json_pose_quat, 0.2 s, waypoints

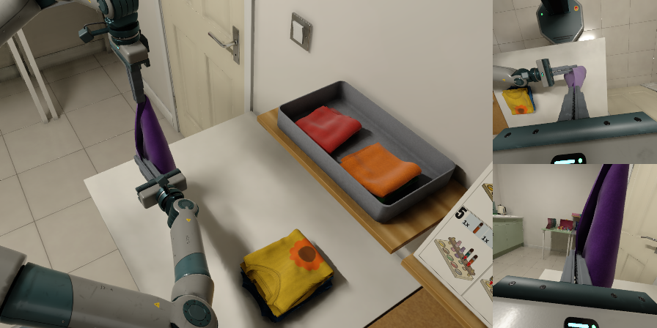R 510 108 210, -4 100 -4, 100 4 0, 3. L 546 104 426, -1 0 -100, -1 100 0, 3. Base. Camera 296 -793 1115, 37 58 -73, 84 -54 0
{"right": {"position": [0.510, 0.108, 0.210], "rotation": [0.499, -0.502, -0.519, -0.478], "gripper": 0.003}, "left": {"position": [0.546, 0.104, 0.426], "rotation": [0.003, 0.005, -1.000, 0.002], "gripper": 0.003}, "base": [0.000, 0.000, 0.000]}

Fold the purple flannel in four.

{"right": {"position": [0.509, 0.099, 0.211], "rotation": [0.481, -0.519, -0.536, -0.461], "gripper": 0.000}, "left": {"position": [0.545, 0.105, 0.425], "rotation": [0.013, 0.039, -0.999, 0.014], "gripper": 0.000}}
